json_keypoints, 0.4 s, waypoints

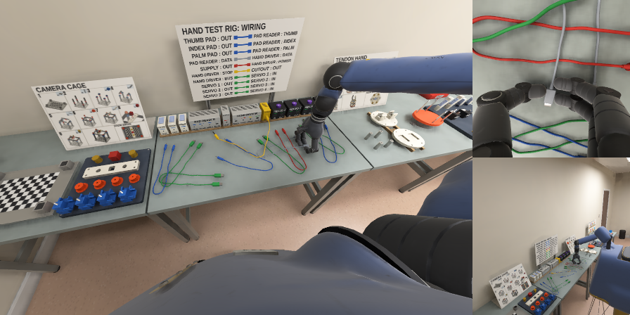R 590 -476 2, 0 0 -100, 100 6 0, 12, tips 0 -20 158, 15 13 160, -15 16 160. Base. Head -12 52. Camera 128 -23 617, 60 -12 -79, -21 -98 0
{"arm": {"points": [590.6, -475.4, 121.9, 574.3, -476.8, 2.0, 606.4, -474.8, 1.9], "thumb": [0.0, -19.9, 158.3], "index": [15.2, 13.1, 159.8], "middle": [-15.2, 16.4, 159.8]}, "base": [0.0, 0.0, 0.000], "head": [-0.208, 0.907]}

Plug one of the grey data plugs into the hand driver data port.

{"arm": {"points": [590.2, -475.6, 120.5, 575.1, -476.8, 0.6, 604.7, -475.0, 0.5], "thumb": [0.0, -20.7, 158.5], "index": [15.2, 5.5, 159.9], "middle": [-15.2, 17.4, 159.9]}, "base": [0.0, 0.1, 0.000]}
